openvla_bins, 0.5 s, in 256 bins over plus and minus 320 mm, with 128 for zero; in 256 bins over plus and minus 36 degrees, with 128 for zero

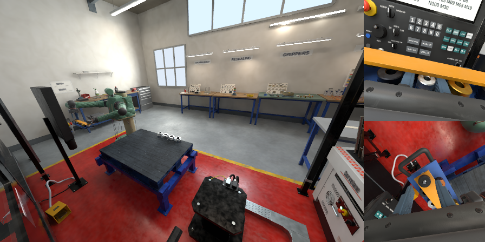R -1578 -57 1803, 2 95 31, 79 -21 58, 46. L -1422 38 1716, -53 27 -80, -85 -16 51, 31. Base. Camera 1537, -5 -92 -39

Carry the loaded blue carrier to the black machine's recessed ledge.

128 137 132 128 128 128 106 128 128 128 128 128 128 72 128 128 128
